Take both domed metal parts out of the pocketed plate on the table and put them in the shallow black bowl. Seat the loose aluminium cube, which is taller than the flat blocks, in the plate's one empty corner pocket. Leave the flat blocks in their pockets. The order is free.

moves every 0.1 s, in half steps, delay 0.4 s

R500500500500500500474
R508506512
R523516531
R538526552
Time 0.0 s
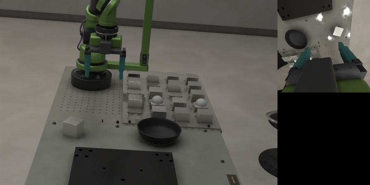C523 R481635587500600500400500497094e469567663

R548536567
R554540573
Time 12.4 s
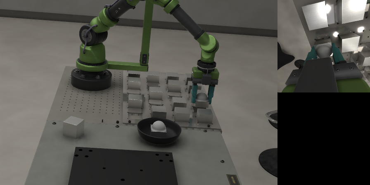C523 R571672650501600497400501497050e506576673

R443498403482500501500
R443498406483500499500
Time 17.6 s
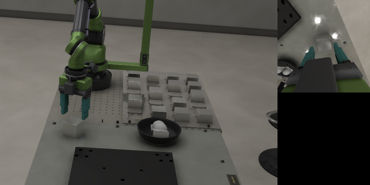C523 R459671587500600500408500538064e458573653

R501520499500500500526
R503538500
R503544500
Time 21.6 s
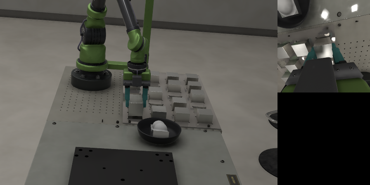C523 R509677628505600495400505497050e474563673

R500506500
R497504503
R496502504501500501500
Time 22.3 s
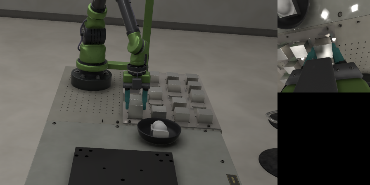C523 R509680628505600495400505497050e474563671

hold
R501500499
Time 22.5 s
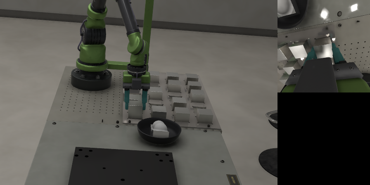C523 R509680628501600498400501497050e476564669

R501500499500500500500
hold
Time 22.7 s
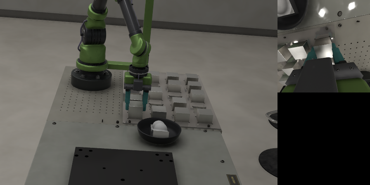C523 R509680628500600499400500497050e476565668

hold
R500502500500500500520
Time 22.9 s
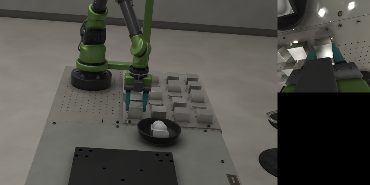C523 R509681628500600500400500497050e476565668

hold
hold
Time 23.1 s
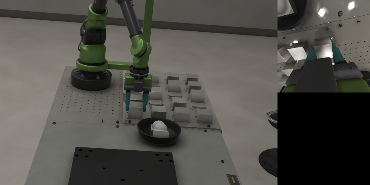C523 R510681628500600500400500497050e476565668

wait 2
R500500500
R500496500
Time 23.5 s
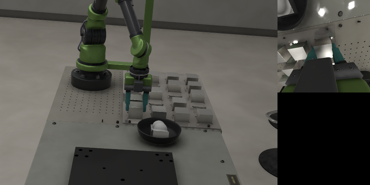C523 R510681628500600500400500497050e476565668

R500480500
R500460500
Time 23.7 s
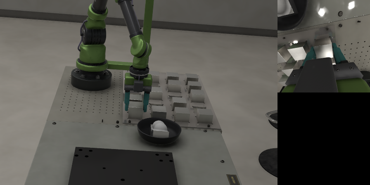C523 R510681628500600500400500497070e477565668

R500440500
R500428500
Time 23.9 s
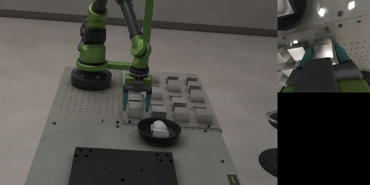C523 R510681628500600500400500497070e476565668

R500436500
R500454500
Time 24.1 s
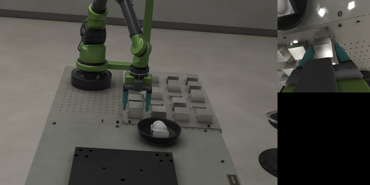C523 R510678628500600500400500497070e475564671

R500476500
hold
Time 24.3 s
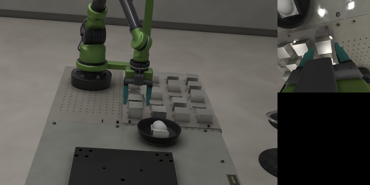C523 R510669628500600500400500497070e473561676

hold
hold
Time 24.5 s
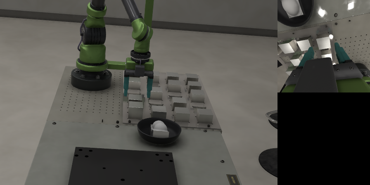C523 R510664628500600500400500497070e472560679

hold
hold
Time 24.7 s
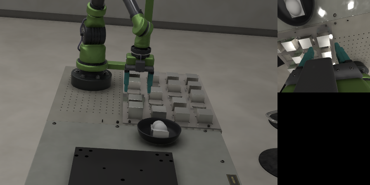C523 R510662628500600500400500497070e472560679

hold
hold
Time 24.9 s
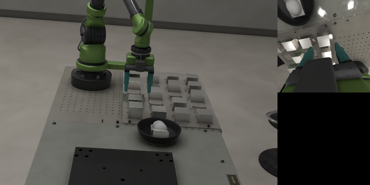C523 R510662628500600500400500497070e472560679

hold
hold
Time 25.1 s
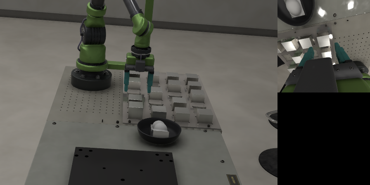C523 R510662628500600500400500497070e472560679

hold
hold
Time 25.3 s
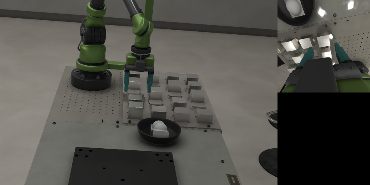C523 R510662628500600500400500497070e472560679

hold
hold
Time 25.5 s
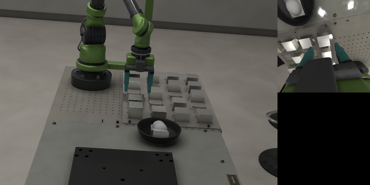C523 R510662628500600500400500497070e472560679

done
